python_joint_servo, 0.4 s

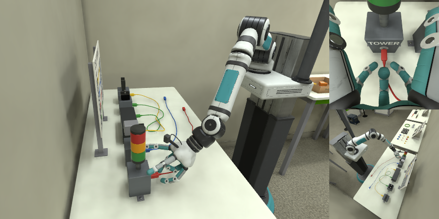R joints -43 64 78 94 -29 83, 691 421 51, 71 0 -71, -57 -59 -57, 98, tips 0 -125 122, 111 -36 130, 15 20 146, 12 -17 93, -24 -7 146. Torso joints 795. Base. Camera 838 958 597, -23 -86 -46, -97 24 5
arm.servo_j([-0.746, 1.111, 1.358, 1.639, -0.498, 1.440])
arm.gripper.move(0.098)
arm.move_thumb(0.000, -0.125, 0.122)
arm.move_index(0.111, -0.036, 0.130)
arm.move_middle(0.015, 0.020, 0.146)
arm.move_ring(0.012, -0.017, 0.093)
arm.move_little(-0.024, -0.007, 0.146)
torso.move(0.795)
base.move(0.000, 0.000, 0.000)

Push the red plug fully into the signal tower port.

arm.gripper.move(0.092)
arm.move_index(0.112, -0.037, 0.130)
arm.move_middle(0.008, 0.012, 0.147)
arm.move_ring(0.012, -0.017, 0.094)
arm.move_little(-0.014, -0.005, 0.147)
